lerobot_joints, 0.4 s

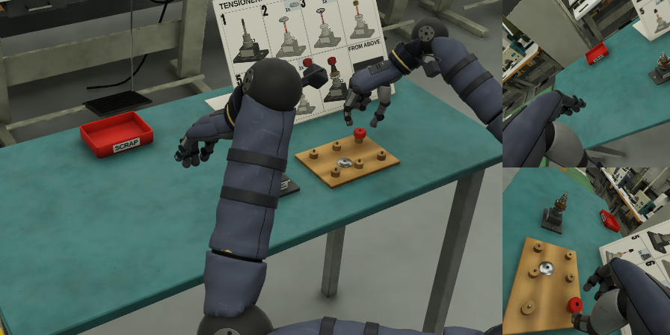R joints 68 25 -21 55 65 -90 -43, 698 -254 61, 3 8 -100, 61 79 9, 22, tips 15 21 124, 16 72 125, 6 44 74, -10 40 66, -21 39 60. L joints 81 37 -34 100 55 -115 37, 562 240 228, 0 0 -100, -100 0 0, 96, tips 15 12 123, 21 -106 124, 4 -106 125, -13 -107 122, -28 -104 102. Torso joints 549. Base. Camera -95 804 852, 60 -56 -58, -67 -74 3
{"right_j1.pos": 68.4, "right_j2.pos": 24.9, "right_j3.pos": -21.0, "right_j4.pos": 54.6, "right_j5.pos": 65.0, "right_j6.pos": -89.6, "right_j7.pos": -42.7, "right_grip.pos": 23, "right_thumb_x.pos": 15.4, "right_thumb_y.pos": 21.3, "right_thumb_z.pos": 124.4, "right_index_x.pos": 15.5, "right_index_y.pos": 72.5, "right_index_z.pos": 125.0, "right_middle_x.pos": 6.5, "right_middle_y.pos": 43.5, "right_middle_z.pos": 74.3, "right_ring_x.pos": -9.6, "right_ring_y.pos": 40.0, "right_ring_z.pos": 66.1, "right_little_x.pos": -21.3, "right_little_y.pos": 38.7, "right_little_z.pos": 59.7, "left_j1.pos": 80.9, "left_j2.pos": 36.7, "left_j3.pos": -34.0, "left_j4.pos": 99.6, "left_j5.pos": 55.4, "left_j6.pos": -115.2, "left_j7.pos": 36.8, "left_grip.pos": 100, "left_thumb_x.pos": 15.0, "left_thumb_y.pos": 12.0, "left_thumb_z.pos": 123.1, "left_index_x.pos": 21.1, "left_index_y.pos": -105.7, "left_index_z.pos": 124.2, "left_middle_x.pos": 4.0, "left_middle_y.pos": -106.2, "left_middle_z.pos": 125.3, "left_ring_x.pos": -12.6, "left_ring_y.pos": -106.9, "left_ring_z.pos": 121.5, "left_little_x.pos": -28.2, "left_little_y.pos": -104.4, "left_little_z.pos": 102.2, "t1.pos": 549.2, "forward.pos": 0.0, "left.pos": 0.0, "turn_left.pos": 0.0}

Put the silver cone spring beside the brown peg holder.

{"right_j1.pos": 72.4, "right_j2.pos": 23.4, "right_j3.pos": -22.6, "right_j4.pos": 60.2, "right_j5.pos": 59.9, "right_j6.pos": -91.4, "right_j7.pos": -28.3, "right_grip.pos": 23, "right_thumb_x.pos": 15.3, "right_thumb_y.pos": 21.4, "right_thumb_z.pos": 124.4, "right_index_x.pos": 15.4, "right_index_y.pos": 72.4, "right_index_z.pos": 125.0, "right_middle_x.pos": 6.5, "right_middle_y.pos": 43.7, "right_middle_z.pos": 73.8, "right_ring_x.pos": -9.6, "right_ring_y.pos": 40.0, "right_ring_z.pos": 66.2, "right_little_x.pos": -21.2, "right_little_y.pos": 38.8, "right_little_z.pos": 59.7, "left_j1.pos": 80.9, "left_j2.pos": 36.7, "left_j3.pos": -34.0, "left_j4.pos": 99.6, "left_j5.pos": 55.4, "left_j6.pos": -115.2, "left_j7.pos": 36.8, "left_grip.pos": 100, "left_thumb_x.pos": 15.0, "left_thumb_y.pos": 12.0, "left_thumb_z.pos": 123.1, "left_index_x.pos": 21.1, "left_index_y.pos": -105.7, "left_index_z.pos": 124.2, "left_middle_x.pos": 4.0, "left_middle_y.pos": -106.2, "left_middle_z.pos": 125.3, "left_ring_x.pos": -12.6, "left_ring_y.pos": -106.9, "left_ring_z.pos": 121.5, "left_little_x.pos": -28.2, "left_little_y.pos": -104.4, "left_little_z.pos": 102.2, "t1.pos": 549.2, "forward.pos": 0.0, "left.pos": 0.0, "turn_left.pos": 0.0}
